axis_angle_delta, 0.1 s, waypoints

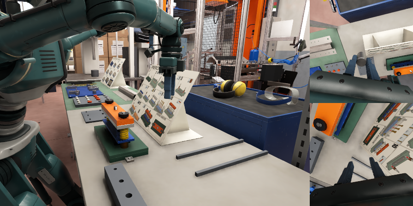R 510 -105 197, 0 0 -100, 48 88 0, 46. L 527 359 351, 1 1 -100, -18 -98 -1, 27. Base. Camera 335 -742 337, 19 95 -25, 98 -19 1

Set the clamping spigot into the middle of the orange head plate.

right position: 0.0 0.0 0.0
left position: -4.4 -8.9 -2.8; rotation: -0.03 0.03 1.00 16.0; gripper: 1.4
base: 0.0 0.0 0.0
